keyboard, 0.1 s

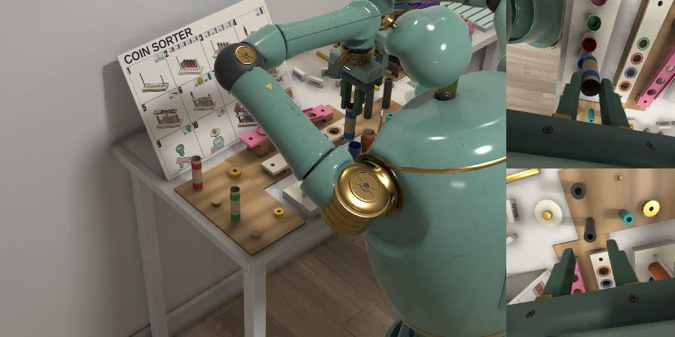R 276 1100 1669, 0 100 0, 64 0 -77, 40. L 203 1051 1452, -1 100 0, -65 -1 76, 23. Base. Camera 1241, 0 64 76, 100 0 0

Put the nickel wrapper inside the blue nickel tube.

L> d4 f4 x2
